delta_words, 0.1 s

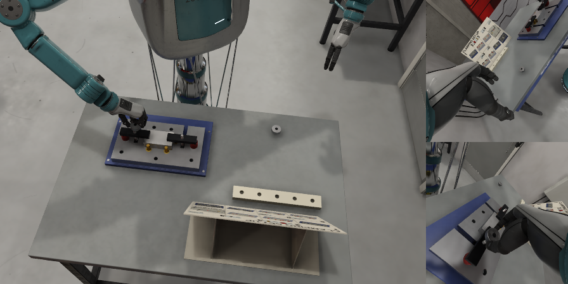R -225 1053 745, 0 100 0, 100 0 -4, 19, tips 15 23 124, 15 68 125, 6 45 63. L 448 921 956, 1 100 0, 41 0 91, 83, tips 15 2 125, 21 -95 126, 4 -96 125. Base. Camera 1180, 3 84 54, 100 -4 0

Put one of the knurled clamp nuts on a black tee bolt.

R left 8 down 3 away 1 tipaway 0 close 15t500509499i501491498m500500500 L right 0 close 1t500500500m500500500 B500500500
